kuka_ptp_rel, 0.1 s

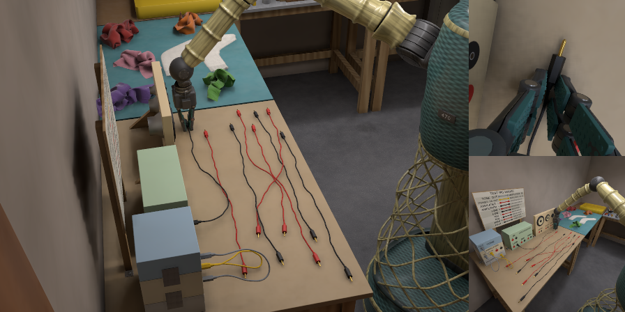R joints 136 51 -12 81 -36 -44 93, 643 -779 18, -1 -1 -100, -92 40 0, 13. Torso joints 622. Base. Camera 1555 804 1193, -47 -66 -59, -80 60 -3

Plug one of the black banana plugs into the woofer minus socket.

PTP_REL {A1 0.97, A2 -0.25, A3 -0.58, A4 0.56, A5 -0.03, A6 -0.17, A7 -0.10}
GRIP(0.0)
